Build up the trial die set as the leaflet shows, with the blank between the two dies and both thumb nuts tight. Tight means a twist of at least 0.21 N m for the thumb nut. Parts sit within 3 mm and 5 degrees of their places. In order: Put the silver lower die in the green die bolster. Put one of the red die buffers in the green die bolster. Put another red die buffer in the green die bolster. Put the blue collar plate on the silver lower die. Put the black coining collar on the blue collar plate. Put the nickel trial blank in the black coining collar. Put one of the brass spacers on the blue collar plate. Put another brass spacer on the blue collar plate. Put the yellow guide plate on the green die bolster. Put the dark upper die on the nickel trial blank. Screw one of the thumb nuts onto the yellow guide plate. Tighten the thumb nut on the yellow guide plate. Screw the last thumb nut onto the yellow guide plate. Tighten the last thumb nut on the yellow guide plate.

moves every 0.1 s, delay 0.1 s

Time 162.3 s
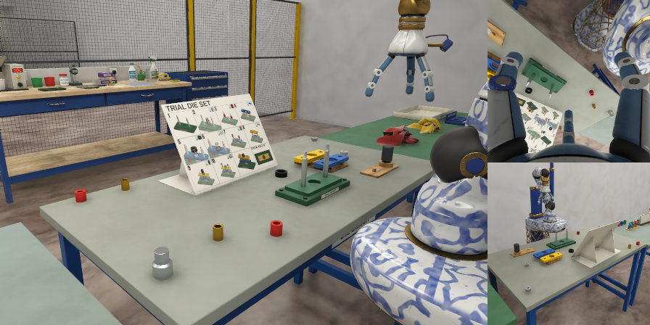C518 R602526487499600500442499419142t500418647i571541647m429541647e637470413

hold
R497499500
R483497502502499499500
R460495503505497498500
R434494501508495497500e467489505
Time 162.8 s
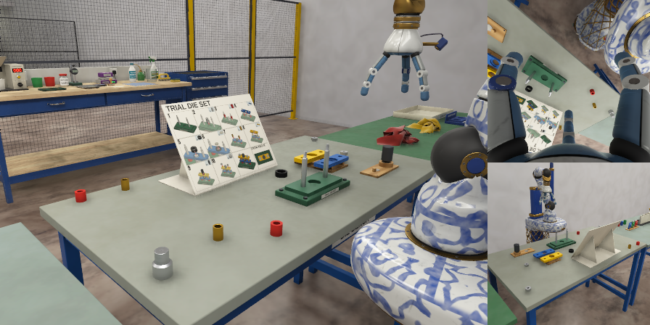C518 R594525488501600503444503418142t500418647i571541647m429541647e632468415

R409498494510494497500e453487505
R389508482510492499500e444488506
R376522464507489501500e437492504
R373538442504487502500
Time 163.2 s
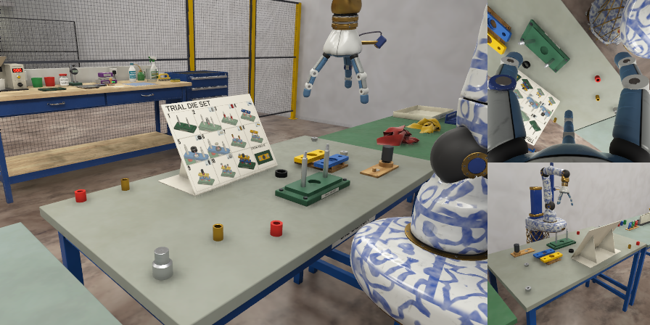C518 R554527483504599516452515414142t500418647i571541647m429541647e615464417

R381552422500487503500
R398562406496488503500
R422566399492491503500e443513494
R446562402490493502500e453515495
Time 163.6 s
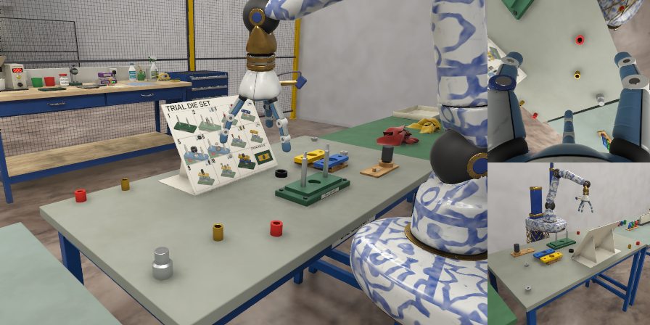C518 R506551447501599515468514406142t500418647i571541647m429541647e584465416

R467552414489495501500e463514495
R482538434490496501500
R492522460493498501500
R498508484
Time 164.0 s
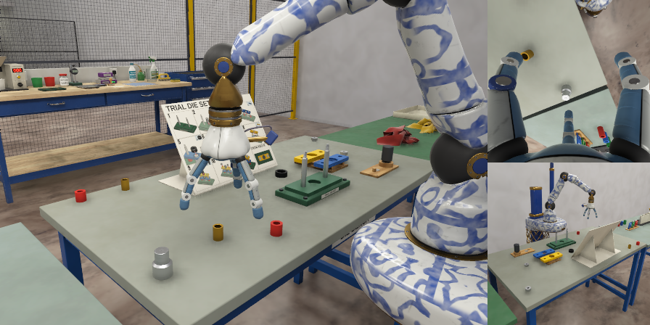C518 R493571414501600502475502403142t500418647i571541647m429541647e566472413

hold
hold
hold
R488504500t500502500i498499500m502499500
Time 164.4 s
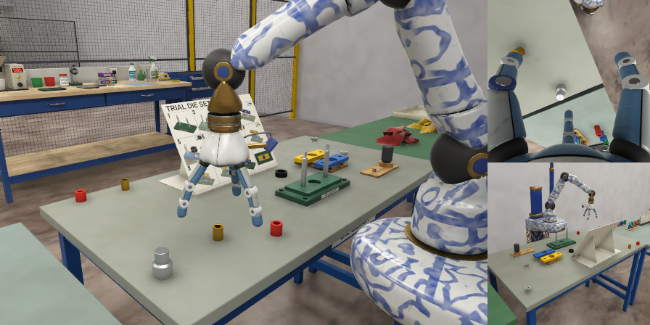C518 R493572412500600500474500403142t500418647i571541647m429541647e565472413

R476508500t500508500i493496500m507496500
R468510500t500512500i490494500m510494500
R466510500t500511500i490495500m510495500
R465511500t500508500i491495500m509495500
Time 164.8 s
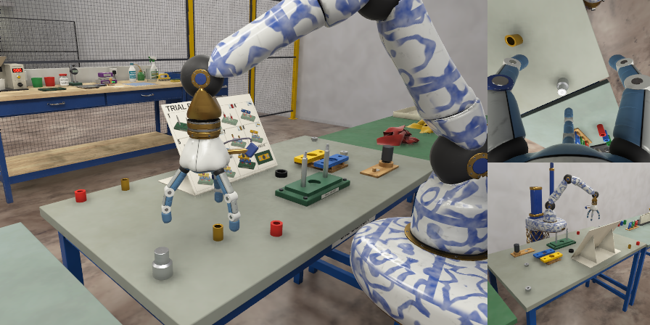C518 R482576411501600500475500403128t500428647i562536647m437536647e557477413

R465513501t500506500i491495500m509495500
R465514501t500505500i491494500m509494500
R467515500t500505500i491494500m509494500
R474518500t500507500i491494500m509494500
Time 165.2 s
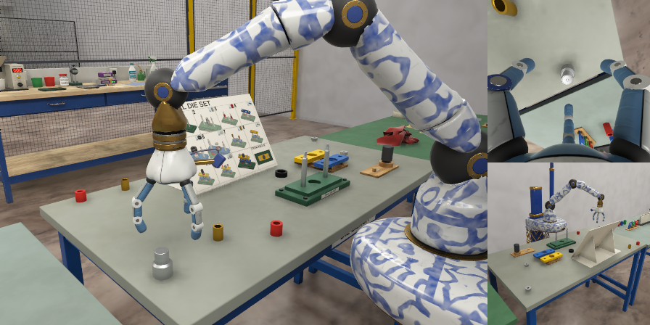C518 R467581412501600500475500403107t500436647i552530647m448530647e543488413

R483518500t500508500i490495500m510495500
R492510500t500508500i490495500m510495500
R497503500t500508500i490495500m510495500
Rt500508500i490494500m510494500
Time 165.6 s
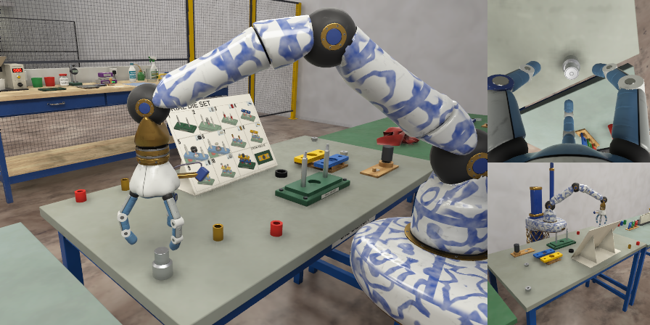C518 R460587411501600500475500403084t500445647i541524647m459524647e536496413

Rt500508500i495497500m509495500
Rt500509500i495497500m505497500
Rt500512500i496498500m503498500
Rt500502499i496497499m504497499
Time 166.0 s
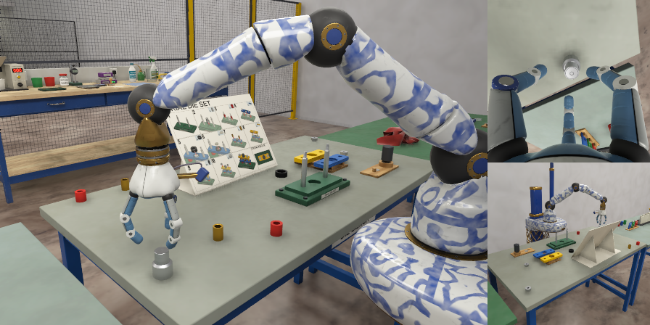C518 R460587411500600500475500403064t500455647i534520647m468519647e536496413

Rt500512497i482490494m517490494
R501504499t500504500i499499500m501500500
R503514497t500509499i492495498m508496498
R503522496t500500501i508504502m492505502
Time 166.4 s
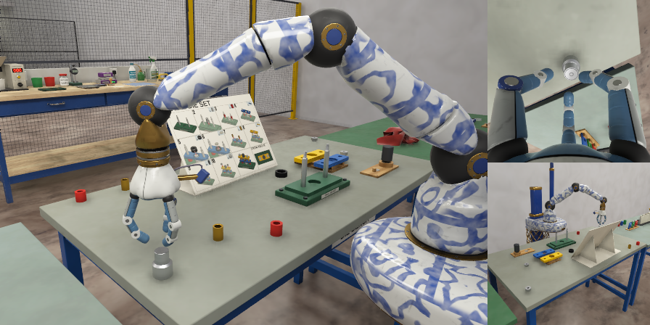C518 R460589411500600500475500403044t500465646i524514645m476514645e536496413

R502523497i506503501m494503501
R501518499
R500509500
hold
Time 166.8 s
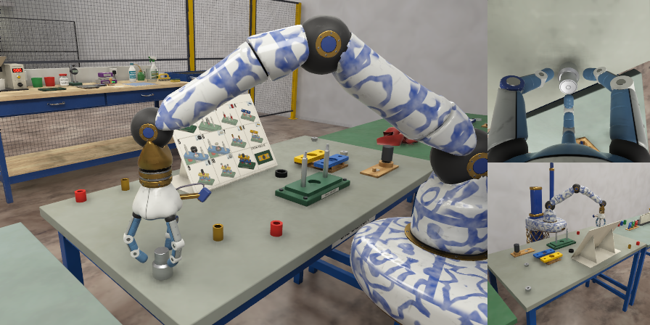C518 R461598410500600500475500403053t500465646i530517646m470517646e534499413

hold
Rt500504500i496498500m503498500
Rt500509500i491495500m508495500
Rt500511500i490495500m510494500
Rt500511500i490494500m510494500
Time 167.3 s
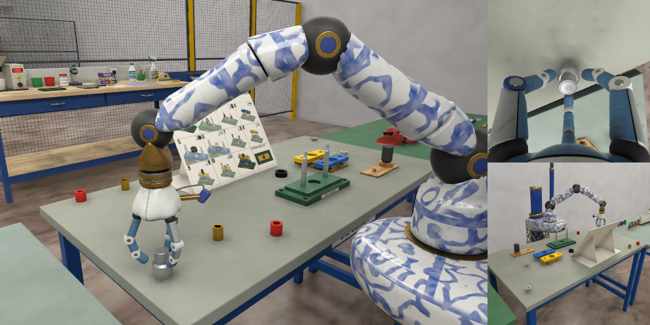C518 R461598410500600500475500403043t500471646i526515646m474515646e534499413

Rt500511500i490494500m510494500
Rt500503499i496498499m504498499
Rt500507497i490494495m510495495
Rt500513493i484490490m515491491
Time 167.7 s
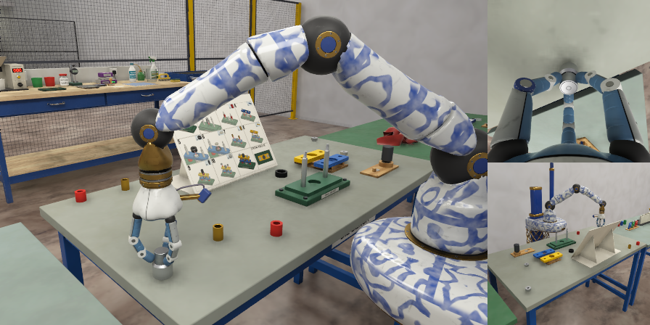C518 R461598410500600500475500403026t500479647i518511647m482510646e534499413

Ri483490490m516491491
Rt500509496i488493494m510494495
hold
Ri489493494
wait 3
R501498500
hold
R500498500
hold
hold
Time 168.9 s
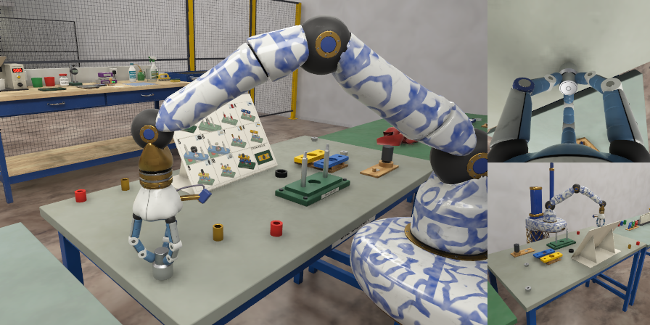C518 R461598410500600500475500403023t500480646i517510646m484509645e534499413

R506488503
R513477508
R524473517t500511495i487492493m512493494
R534473525t500513494i485490491m513491492
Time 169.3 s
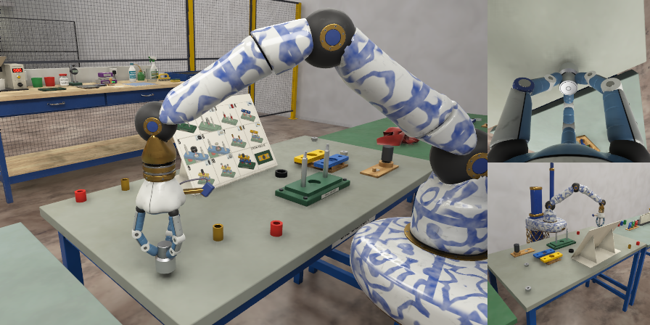C518 R464593412500600500475500403023t500480646i517510646m484509645e537495414

R538475530t500514493i483489490m515490491
R539477532
R539478533
R538478534
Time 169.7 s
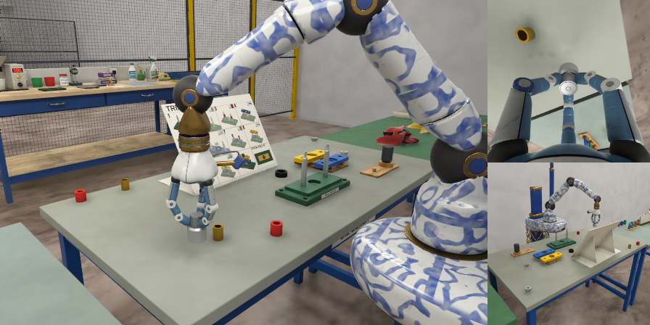C518 R479583424499600500474500403023t500480645i517509645m484509645e551481419

R538479535
R537479536
R536480537
R535480537
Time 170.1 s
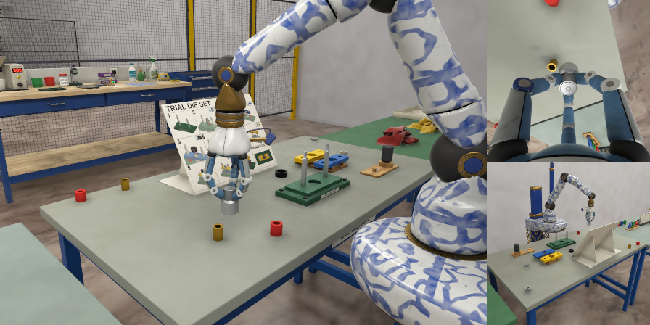C518 R496574440499600500474500403022t500480645i517509645m484509645e566472423

R535481538
R535481539
R534482539
R533482540
